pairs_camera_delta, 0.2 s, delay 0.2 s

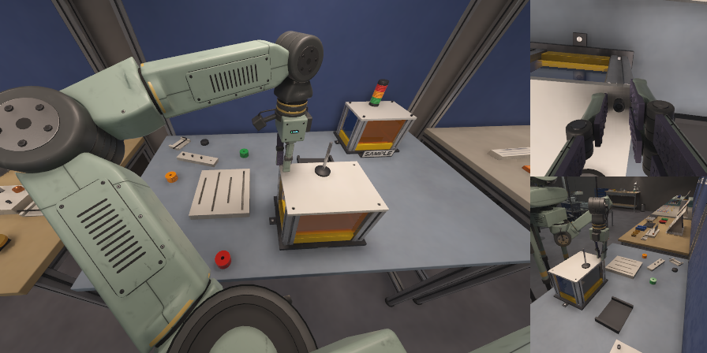R 56 -39 487, 0 71 71, -14 -70 70, 19. Base. Camera 501, 0 -71 -70

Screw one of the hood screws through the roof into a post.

position x=+1 y=+1 z=+1 rotation rx=+0.0 ry=+0.3 rz=+0.3 grip=-12 | base forward=+0 left=+0 turn_left=+0.0
